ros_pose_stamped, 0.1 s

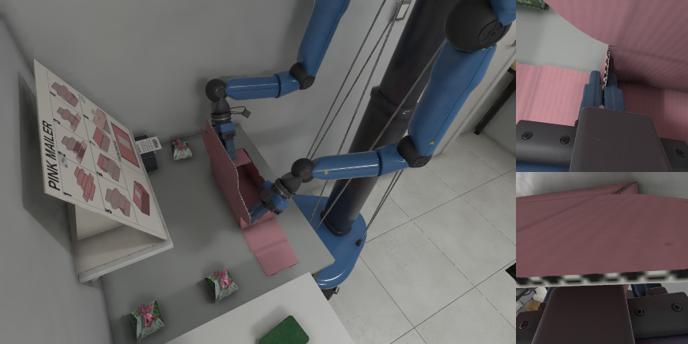R 461 -138 94, 0 44 -90, 0 -90 -44, 54. L 492 111 56, 76 1 -65, 1 -100 0, 7. Base. Camera 772 573 875, -35 -56 -75, -89 45 8
right_pose: {position: {x: 0.4609, y: -0.1377, z: 0.0936}, orientation: {x: -0.974, y: 0.000, z: 0.000, w: 0.225}}
right_gripper: {position: 0.0537}
left_pose: {position: {x: 0.4918, y: 0.1112, z: 0.0555}, orientation: {x: -0.909, y: -0.004, z: -0.416, w: 0.001}}
left_gripper: {position: 0.0066}
base: {forward: 0.0000, left: 0.0000, turn_left: 0.000}

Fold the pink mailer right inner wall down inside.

right_pose: {position: {x: 0.4616, y: -0.1369, z: 0.0931}, orientation: {x: -0.974, y: 0.000, z: 0.001, w: 0.225}}
right_gripper: {position: 0.0533}
left_pose: {position: {x: 0.4915, y: 0.1113, z: 0.0511}, orientation: {x: -0.911, y: -0.001, z: -0.413, w: 0.003}}
left_gripper: {position: 0.0002}
base: {forward: -0.0001, left: 0.0001, turn_left: 0.000}
